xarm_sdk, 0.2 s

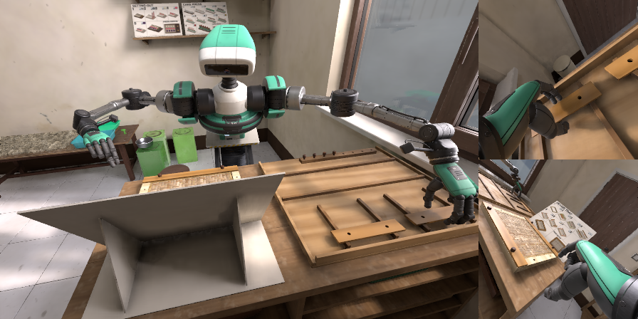R 418 -434 113, 36 32 -88, 66 58 48, 50, tips 15 2 124, 15 91 125, 6 44 74, -9 40 66, -21 40 59. L 709 540 31, 0 0 -100, -99 -10 0, 48, tips 15 -15 124, 24 -78 125, 6 -78 126, -10 -40 66, -21 -39 59. Base. Camera 1109 -35 476, -87 5 -49, 9 100 -4
right.set_servo_cartesian([418.4, -433.8, 113.2, 151.1, 0.0, 131.4])
right.set_gripper_position(446)
right.move_thumb(15.0, 2.0, 124.3)
right.move_index(15.3, 91.3, 125.4)
right.move_middle(6.4, 43.6, 74.4)
right.move_ring(-9.5, 40.4, 66.3)
right.move_little(-21.5, 39.6, 59.4)
left.set_servo_cartesian([709.4, 540.2, 30.6, 179.9, 0.0, -84.2])
left.set_gripper_position(424)
left.move_thumb(14.7, -15.4, 124.1)
left.move_index(23.7, -78.4, 125.4)
left.move_middle(6.1, -78.2, 125.7)
left.move_ring(-9.9, -39.9, 65.6)
left.move_little(-21.2, -39.0, 59.5)
base.move(0.0, 0.0, 0.0)

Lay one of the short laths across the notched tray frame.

right.set_servo_cartesian([418.6, -434.1, 112.9, 151.2, 0.0, 131.4])
right.set_gripper_position(444)
right.move_thumb(14.9, 1.8, 124.3)
right.move_index(15.3, 91.4, 125.4)
right.move_middle(6.4, 43.6, 74.5)
right.move_ring(-9.5, 40.4, 66.4)
right.move_little(-21.4, 39.6, 59.5)
left.set_servo_cartesian([709.4, 540.4, 30.3, 179.9, 0.0, -84.2])
left.set_gripper_position(367)
left.move_thumb(14.7, -19.4, 124.1)
left.move_index(23.7, -74.4, 125.4)
left.move_middle(6.1, -73.7, 125.7)
left.move_ring(-9.9, -40.0, 65.7)
left.move_little(-20.9, -39.0, 59.5)
